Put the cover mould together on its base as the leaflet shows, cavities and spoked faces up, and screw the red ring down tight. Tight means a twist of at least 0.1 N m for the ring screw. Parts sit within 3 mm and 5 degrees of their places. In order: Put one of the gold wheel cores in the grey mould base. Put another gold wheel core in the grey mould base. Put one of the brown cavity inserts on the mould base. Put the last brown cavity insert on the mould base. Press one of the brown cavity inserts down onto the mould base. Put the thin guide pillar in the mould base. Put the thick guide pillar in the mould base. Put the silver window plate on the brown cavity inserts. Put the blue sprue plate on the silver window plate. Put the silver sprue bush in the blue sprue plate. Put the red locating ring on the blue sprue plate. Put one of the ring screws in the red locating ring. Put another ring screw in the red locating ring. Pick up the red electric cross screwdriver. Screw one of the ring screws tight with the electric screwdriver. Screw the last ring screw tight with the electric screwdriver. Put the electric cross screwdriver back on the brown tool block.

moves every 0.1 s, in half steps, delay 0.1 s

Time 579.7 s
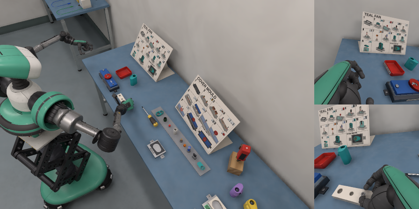C551 R447802500462568562585500552007t515531624i515563625m507543574r490541566l478539560e445733382 L363772602549567444425500434030t516484607i516422608m506457574r490460566l478461559e285730539

hold
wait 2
R498500500t500504500i500497500
hold
Rt500504500
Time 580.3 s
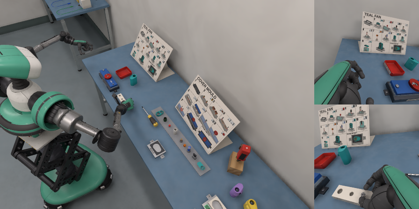C551 R447802500462568562585500552007t515531624i516563625m507543574r490541566l478539560e445733382 L363773602549567444425500434030t516484607i516422608m506457574r490460566l478461559e285730539

Rt500504500i500497500
Rt500504500i500497500
Rt500504500
Rt500502499i500499499
